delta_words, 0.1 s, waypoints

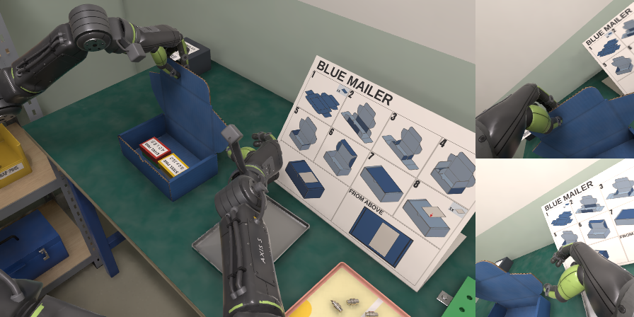R 12 550 622, -41 42 81, 89 0 46, 44, tips 15 17 124, 24 76 125, 6 76 125, -10 40 66, -21 39 59. L -129 470 782, 26 94 23, -69 35 -63, 2, tips 15 -36 125, 24 -53 126, 6 -53 125, -10 -40 66, -22 -39 59. Base. Camera 1506, 0 69 73, 100 0 0

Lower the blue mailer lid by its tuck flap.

R down 1 away 1 tipnear 1t500500500i500500500m500500500r500500500l500500500 L left 4 down 2 near 2 tipaway 6 tipright 6 close 2t503474488i496514494m499512493r500500497l501499498 B500500500
